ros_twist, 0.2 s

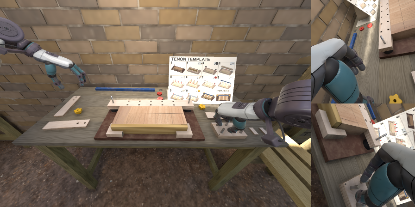R 614 -243 68, 23 -25 -94, 74 68 0, 10, tips 21 36 153, 23 80 155, 8 54 93. L 690 529 175, 1 0 -100, -57 82 0, 68, tips 21 -14 153, 29 -102 155, 6 -102 155. Camera 264 13 421, 79 12 -60, 15 -99 0

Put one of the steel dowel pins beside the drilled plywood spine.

right_twist: {linear: {x: 0.000, y: 0.000, z: -0.024}, angular: {x: -0.04, y: -0.01, z: 0.00}}
right_gripper: {position: 0.011}
right_thumb: {thumb_x: 0.000, thumb_y: 0.000, thumb_z: 0.000}
right_index: {index_x: 0.000, index_y: 0.000, index_z: 0.000}
right_middle: {middle_x: 0.000, middle_y: 0.000, middle_z: 0.000}
left_twist: {linear: {x: 0.000, y: 0.000, z: 0.000}, angular: {x: 0.00, y: 0.00, z: 0.00}}
left_gripper: {position: 0.068}
left_thumb: {thumb_x: 0.000, thumb_y: 0.000, thumb_z: 0.000}
left_index: {index_x: 0.000, index_y: 0.000, index_z: 0.000}
left_middle: {middle_x: 0.000, middle_y: 0.000, middle_z: 0.000}
